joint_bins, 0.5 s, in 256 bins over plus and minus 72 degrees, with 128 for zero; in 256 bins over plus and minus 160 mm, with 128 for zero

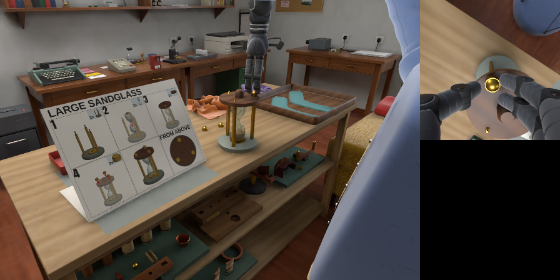R joints 145 41 -120 121 -78 38 47, 603 -231 228, 0 0 -100, -44 90 0, 24, tips 0 -24 176, 15 23 178, -15 23 178. Torso joints 439. Base. Camera 24 578 493, 64 -64 -44, -71 -70 -1

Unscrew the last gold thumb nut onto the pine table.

127 129 130 128 126 128 216 41 128 128 128 128 128 128 128 128 128 127 128 128 128
